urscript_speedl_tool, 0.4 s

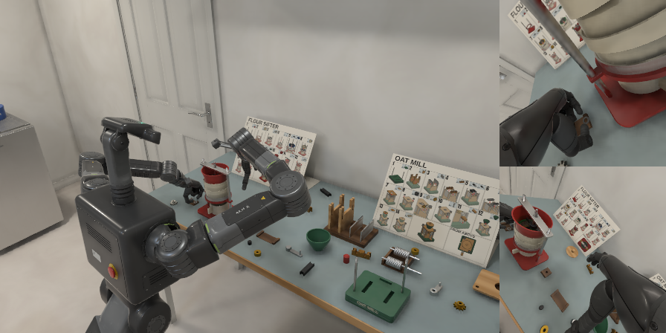R -38 719 1299, -2 100 -1, 34 1 94, 96, tips 13 -27 114, 21 122 114, 4 122 115, -13 123 111, -29 119 91. L -308 975 1582, 0 100 0, -66 0 -76, 10, tips 17 -29 106, 18 -65 107, 6 -43 74, -10 -41 66, -21 -39 60. Base. Camera 991, -3 46 89, 100 6 0

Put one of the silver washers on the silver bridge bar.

speedl(in_tool([0.000, 0.000, 0.000, 0.00, 0.00, 0.00]), a=5) # right
rq_move(0) # right
set_thumb([0.000, 0.000, 0.000]) # right
set_index([0.000, 0.000, 0.000]) # right
set_middle([0.000, 0.000, 0.000]) # right
set_ring([0.000, 0.000, 0.000]) # right
set_little([0.000, 0.000, 0.000]) # right
speedl(in_tool([0.000, -0.001, 0.002, 0.00, 0.00, 0.00]), a=5) # left
rq_move(240) # left
set_thumb([-0.001, -0.006, 0.000]) # left
set_index([0.000, 0.005, 0.000]) # left
set_middle([0.000, 0.000, 0.000]) # left
set_ring([0.001, 0.000, -0.003]) # left
set_little([-0.001, -0.001, -0.005]) # left
set_base([0.000, 0.000, 0.000])
